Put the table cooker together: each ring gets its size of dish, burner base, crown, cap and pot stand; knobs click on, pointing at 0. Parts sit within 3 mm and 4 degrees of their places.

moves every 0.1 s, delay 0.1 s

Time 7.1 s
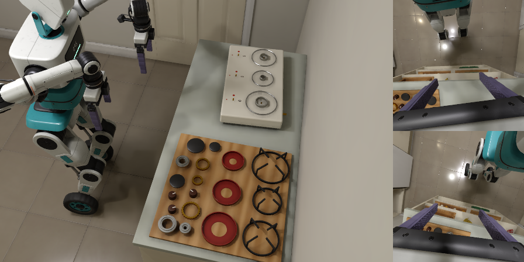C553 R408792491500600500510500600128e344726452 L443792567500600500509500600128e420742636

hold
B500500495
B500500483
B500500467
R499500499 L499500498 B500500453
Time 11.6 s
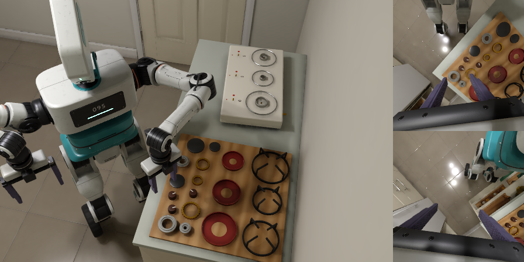C553 R369792409500600500586500551128e299726438 L472806423500600500576500565060e503750490

L542527497500486499469
L542528497500486500500
L541529497500487500500e510513509
L540531498500488499500e508512507
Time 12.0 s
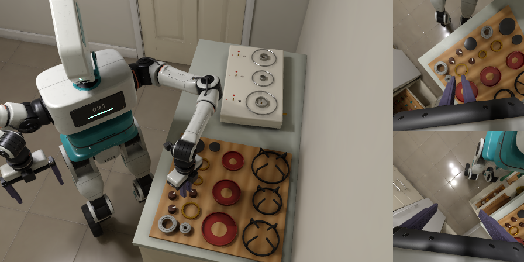C553 R369792409500600500586500551128e299726438 L491818422500600500561500579018e509757494

L539532497499488499500
L539531497499488500500
L539531497500489500500
L539531497500490499500
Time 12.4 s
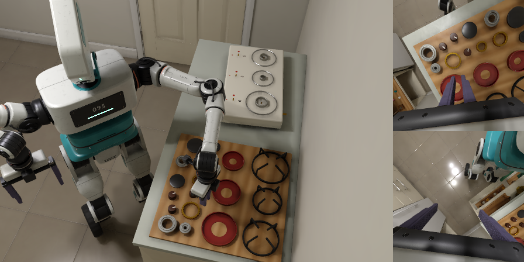C553 R369792409500600500586500551128e299726438 L508832421499600500545500589018e512764496

L534528497500491499500
L529524498500493499500
L522518498499497499500
L515512499
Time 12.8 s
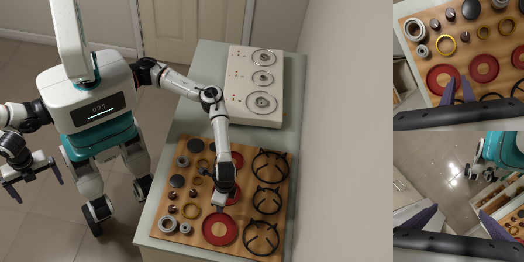C553 R369792409500600500586500551128e299726438 L523844420500600501534499594018e512771494

L508506499
hold
hold
hold
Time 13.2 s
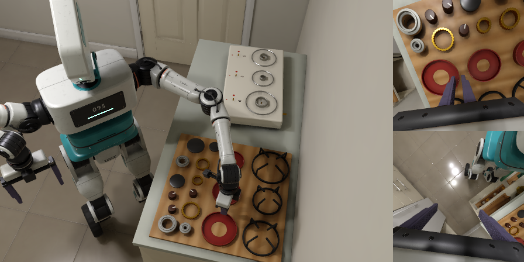C553 R369792409500600500586500551128e299726438 L526846419500600500535500594018e512773493

L500506501500499500500
L500513501
L500516500
L500515500
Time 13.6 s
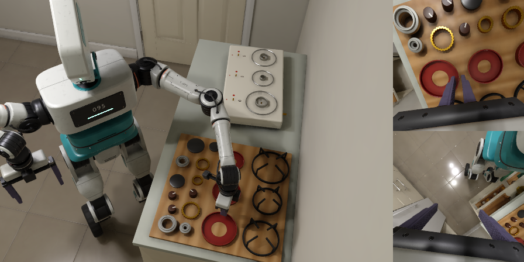C553 R369792409500600500586500551128e299726438 L526849420500600500534500594018e512774493

L500511500
L500508500
L500505500
hold
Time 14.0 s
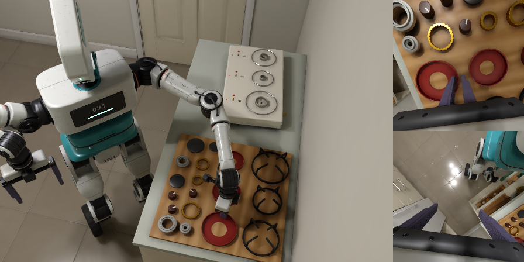C553 R369792409500600500586500551128e299726438 L526855419500600500534500594018e512777493

hold
L500500500500500500482
hold
hold
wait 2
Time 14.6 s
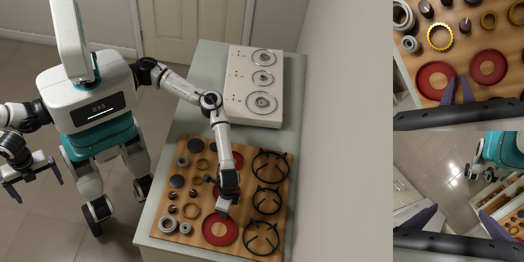C553 R369792409500600500586500551128e299726438 L526855419500600500534500594006e512777493

hold
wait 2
L500490501
L501480503
L504476514500499500500
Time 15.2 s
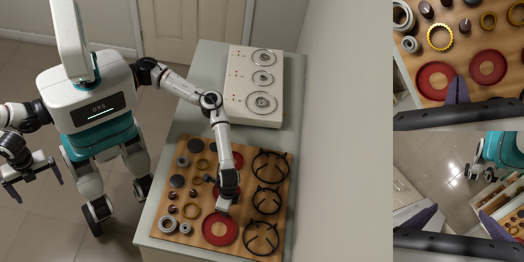C553 R369792409500600500586500551128e299726438 L526853420500600500534500594003e512776493

L507477528500497500500
L510481540500494501500
L512486548500492501500
L512488552500491501500e517492552
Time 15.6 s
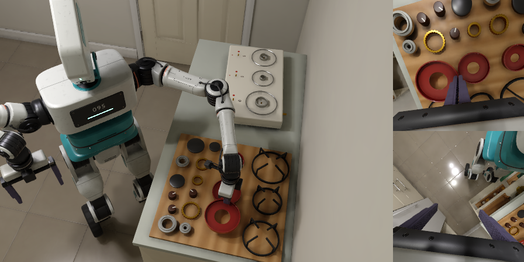C553 R369792409500600500586500551128e299726438 L529844431501600500529500596003e518771505

L512489553500490501500e512492552
L512489552501489501500
L512489552501489501500
L513488552501489500500
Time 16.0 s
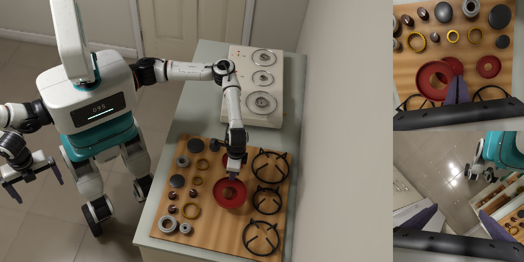C553 R369792409500600500586500551128e299727438 L534839454500600499515501599003e524768529

L513489552501488500500
L513490552500488501500
L513492552500488501500
L513493553501488500500
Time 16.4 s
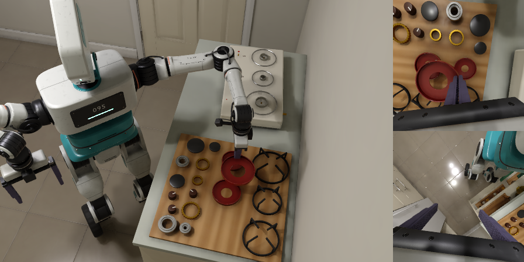C553 R369792409500600500586500551128e299727438 L539834474501600500499500600003e524770551

L513494553501488500500
L512496553501487500500
L512497553501487500500
L513497553500488500500
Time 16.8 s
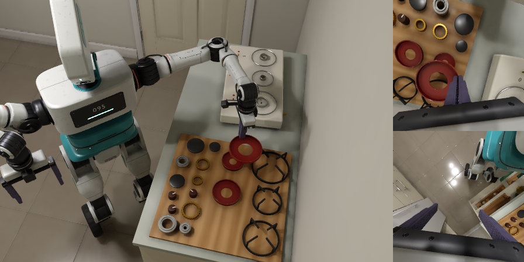C553 R369792409500600500586500551128e299727438 L546832500500600500478500598003e518776569

L513497552500489500500
L513498552501488500500
L513498552501488500500
L513499553500489500500
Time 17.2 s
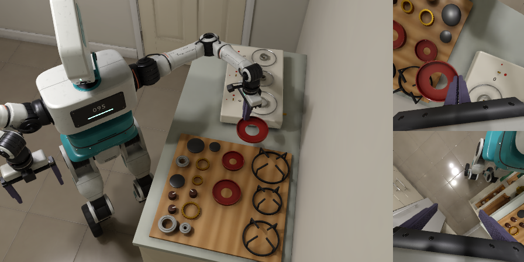C553 R369792409500600500586500551128e299727438 L551830523500600500461500592003e510782583

L513500553500490500500e481504520
L513500553501490500500e482494519
L513500551501491500500e481487519
L511501546501493499500e485485515
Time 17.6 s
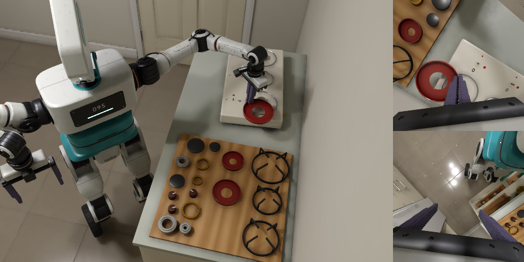C553 R369792409500600500586500551128e299726438 L557830547499600499446500584003e501784593

L510502538500495499500e487486512
L507508526500497499500
L504512514
L501508505
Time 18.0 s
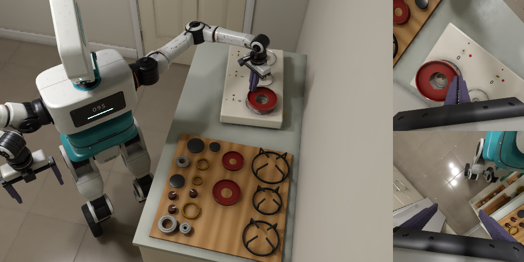C553 R369792409500600500586500551128e299726438 L561832564500600499439500580003e495779598

L500502501
hold
hold
L500503499
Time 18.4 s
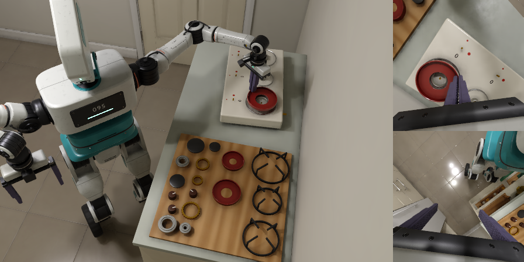C553 R369792409500600500586500551128e299726438 L562834565500600500439500579003e495779598

L500506499
L500507499
L500506499
L500505500
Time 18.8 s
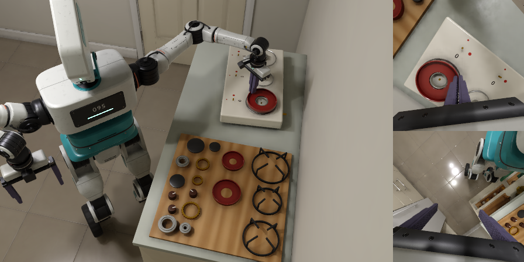C553 R369792409500600500586500551128e299726438 L562837565500600500439500579003e495779598

L500505500
L500505500
L500505500
L500504500
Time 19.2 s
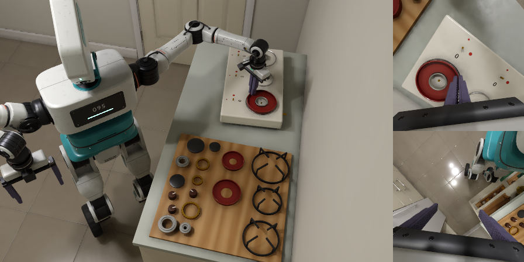C553 R369792409500600500586500551128e299726438 L562839565500600500439500579003e494779599

L500502500
hold
hold
L500500500500500500515
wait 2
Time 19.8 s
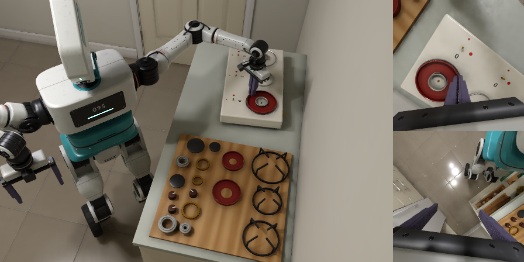C553 R369792409500600500586500551128e299726438 L562840565500600500439501579003e494779599

hold
hold
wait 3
L500491499
L499481496
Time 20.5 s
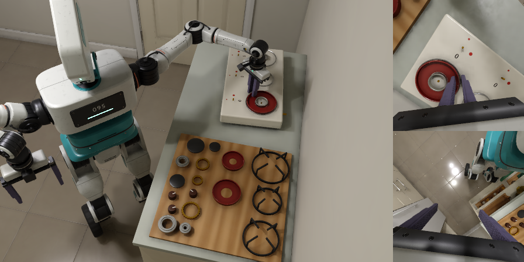C553 R369792409500600500586500551128e299726438 L562840565500600500439501579018e494779599

L495481484500502500500
L492486470501505499500
L490492459502509498500e511501491
L488497452502512498540e514502489
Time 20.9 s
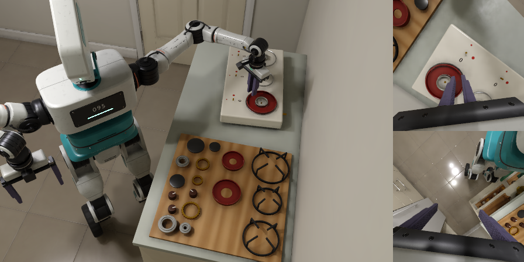C553 R369792409500600500586500551128e299726438 L560833558501600500442501582018e496778597

L487500449501514498540e516500487
L487500448501515497540e517498485
L487501448501516497540e518498482
L486501448501517497540e520499479
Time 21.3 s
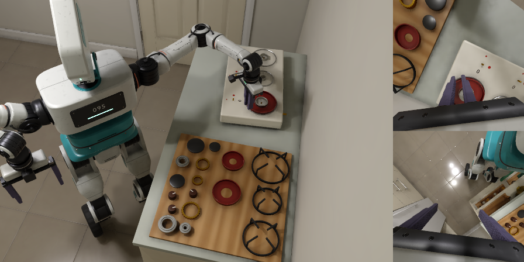C553 R369792409500600500586500551128e299726438 L554832536506600502460500592019e503778591

L487501449501518497540
L487500450500518496540
L487502450500518496540
L487504450500517496528
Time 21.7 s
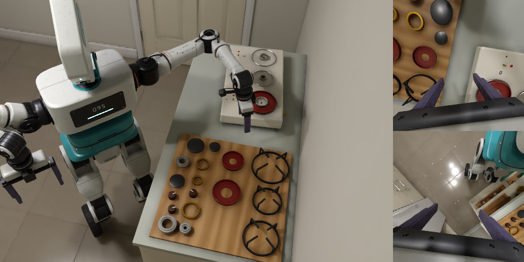C553 R369792409500600500586500551128e299726438 L548832513512599502486500599100e512777581

L487507450499517496500
L488509450499518496500
L487510450499518497500
L487511449499517496500
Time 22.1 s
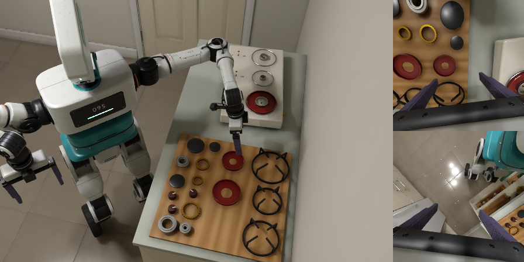C553 R369792409500600500586500551128e299726438 L543835494518598498510500600128e519777566

L487511448498517496500e511500463
L487511448498517497500e509500462
L487510448498516497500e507500461
L487510449498514497500e504502462
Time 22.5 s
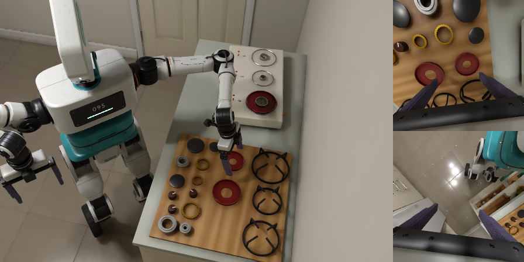C553 R369792409500600500586500551128e299726438 L537839471522597492536500593128e524778549

L488509455498512497500e502503466
Re500501501 L490508462498509498500e500505471
L493505471498505499500
L495504480499503499500
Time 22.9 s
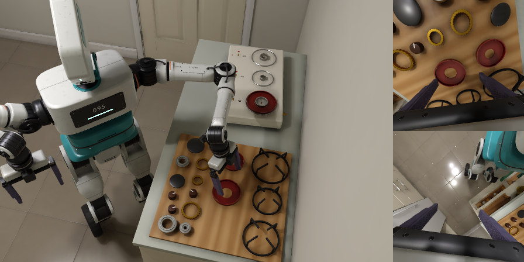C553 R369792409500600500586500551128e299727438 L531844448524596485555500583128e525779533

L497502489
hold
hold
hold
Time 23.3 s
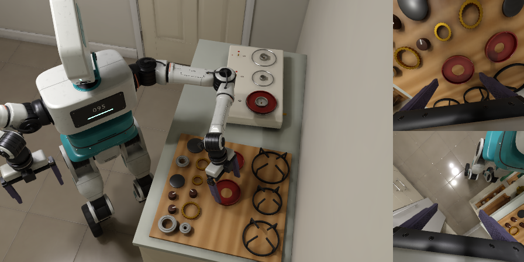C553 R369792409500600500586500551128e299726438 L530845442524596484557499582128e525780528

hold
L501508500
L501515500
L500516501500500501500
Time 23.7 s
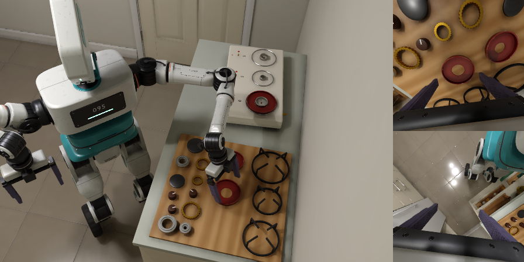C553 R369792409500600500586500551128e299726438 L530846442524596483557500582128e525780528

L500514500
L501511500
L500508500
L500505500
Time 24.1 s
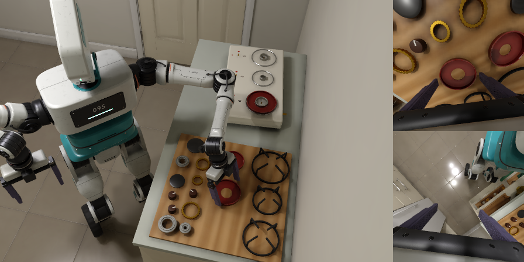C553 R369792409500600500586500551128e299727438 L530853442523596483557500582128e525783528

hold
L500501500
L500500500500500500480
hold
hold
